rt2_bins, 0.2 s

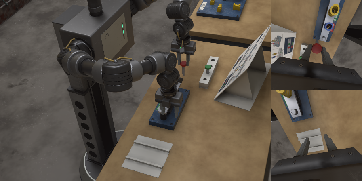R 496 -187 191, -1 1 -100, 100 8 -1, 50. L 439 117 237, 0 0 -100, -100 -9 0, 33. Base. Camera 967 -1171 1304, -41 63 -66, 88 47 -10

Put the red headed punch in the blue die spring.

0 131 123 123 126 127 128 139 114 98 131 128 128 128 252 128 128 128
